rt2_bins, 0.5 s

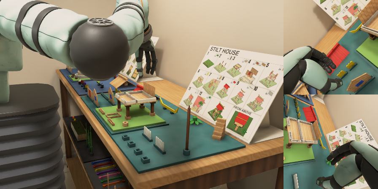R 410 -191 228, 1 1 -100, 80 60 1, 40, tips 13 13 104, 18 66 105, 3 65 106. L 425 198 144, 4 1 -100, -100 1 -4, 23, tips 12 -21 105, 18 -57 105, 3 -57 105. Base. Camera 77 -902 388, 40 87 -28, 91 -41 0

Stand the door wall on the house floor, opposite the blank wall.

0 128 128 128 128 128 128 127 128 128 128 128 128 128 128 128 128 91 181 112 127 132 128 180 128 128 128 128 128 128 128 128 128 128 128 128
